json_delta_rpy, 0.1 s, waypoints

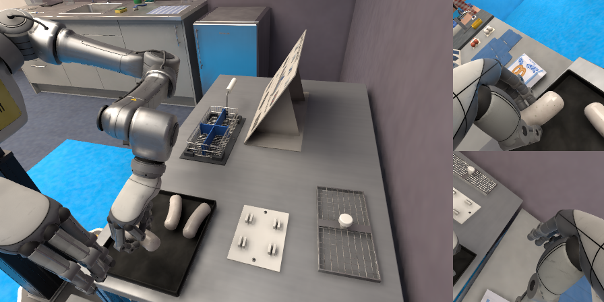R 585 -222 257, 0 0 -100, 100 0 0, 104, tips 9 -10 133, 25 112 135, 7 113 135, -11 113 131. L 563 -79 91, 0 0 -100, 21 98 0, 28, tips 15 -29 134, 26 -73 136, 7 -73 135, -11 -47 60. Base. Camera 873 -338 583, -27 73 -63, 95 29 -7

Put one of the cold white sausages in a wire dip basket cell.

{"right": {"position": {"x": -0.2, "y": 1.4, "z": 0.4}, "rotation": {"roll": -0.2, "pitch": -0.1, "yaw": 0.0}}, "left": {"position": {"x": 1.4, "y": 67.9, "z": 26.8}, "rotation": {"roll": 0.0, "pitch": -0.1, "yaw": 15.7}, "grip": 0.13, "thumb": {"thumb_x": 1.0, "thumb_y": -10.0, "thumb_z": -2.1}, "index": {"index_x": -1.3, "index_y": 4.9, "index_z": -1.4}, "middle": {"middle_x": -0.3, "middle_y": 5.1, "middle_z": -1.8}, "ring": {"ring_x": 0.0, "ring_y": -0.1, "ring_z": 0.0}}, "base": {"forward": 0.4, "left": 0.5, "turn_left": 0.0}}
